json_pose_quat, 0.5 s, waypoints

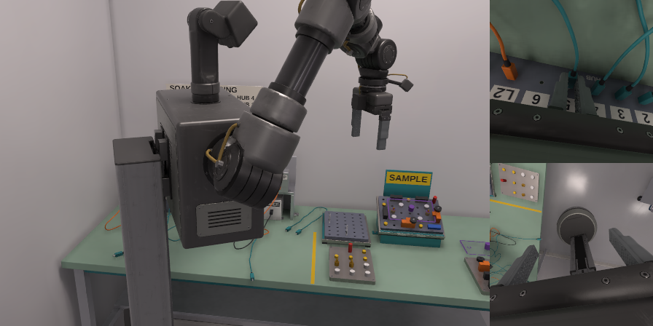R 456 -29 558, 0 0 -100, 0 -100 0, 110. L 217 748 55, 18 37 -91, -90 44 0, 12. Base. Camera -158 -1003 883, 27 90 -33, 96 -29 0
{"right": {"position": [0.456, -0.029, 0.558], "rotation": [0.000, -1.000, 0.000, 0.000], "gripper": 0.110}, "left": {"position": [0.217, 0.748, 0.055], "rotation": [0.179, -0.517, 0.830, 0.112], "gripper": 0.012}, "base": [0.000, 0.000, 0.000]}

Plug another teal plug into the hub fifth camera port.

{"right": {"position": [0.456, -0.028, 0.559], "rotation": [0.000, -1.000, 0.000, -0.001]}, "left": {"position": [0.224, 0.762, 0.055], "rotation": [0.183, -0.516, 0.829, 0.113], "gripper": 0.000}}
